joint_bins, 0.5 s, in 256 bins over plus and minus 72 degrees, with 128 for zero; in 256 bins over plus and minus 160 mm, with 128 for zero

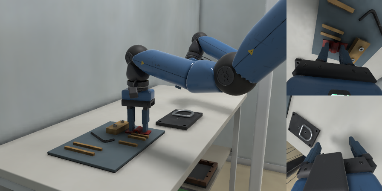R joints 30 32 79 29 -110 -58, 585 -392 934, 21 42 -89, 63 -75 -20, 94. L joints -20 36 64 0 -100 -63, 605 20 868, 0 0 -100, 99 12 0, 35. Torso joints 681. Camera 240 760 1159, 42 -88 -22, -91 -43 0

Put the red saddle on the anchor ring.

128 128 128 128 128 128 255 128 128 127 128 129 128 1 128
